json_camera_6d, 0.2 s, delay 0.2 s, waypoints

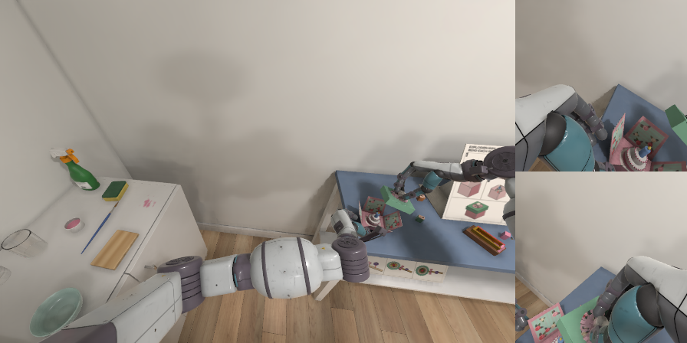R 521 72 674, -34 75 57, -19 -64 74, 13, tips 21 41 153, 30 74 155, 6 74 154. L 370 193 694, 78 21 59, 42 52 -74, 36, tips 21 -30 154, 30 -86 155, 6 -86 154. Base. Camera 667, 0 -73 -69
{"right": {"position": [0.521, 0.072, 0.674], "rotation": [-0.922, -0.138, -0.362, -0.194, -0.644, 0.740], "gripper": 0.013, "thumb": [0.021, 0.041, 0.153], "index": [0.030, 0.074, 0.155], "middle": [0.006, 0.074, 0.154]}, "left": {"position": [0.370, 0.193, 0.694], "rotation": [0.467, -0.828, -0.312, 0.423, 0.518, -0.743], "gripper": 0.036, "thumb": [0.021, -0.030, 0.154], "index": [0.030, -0.086, 0.155], "middle": [0.006, -0.086, 0.154]}, "base": [0.000, 0.000, 0.000]}

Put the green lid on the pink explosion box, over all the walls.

{"right": {"position": [0.520, 0.078, 0.679], "rotation": [-0.924, -0.140, -0.357, -0.190, -0.643, 0.742], "gripper": 0.000, "thumb": [0.023, 0.054, 0.149], "index": [0.029, 0.065, 0.152], "middle": [0.006, 0.070, 0.152]}, "left": {"position": [0.371, 0.193, 0.696], "rotation": [0.476, -0.824, -0.307, 0.418, 0.519, -0.745], "gripper": 0.036, "thumb": [0.021, -0.029, 0.154], "index": [0.030, -0.086, 0.155], "middle": [0.006, -0.086, 0.154]}, "base": [0.000, 0.000, 0.000]}
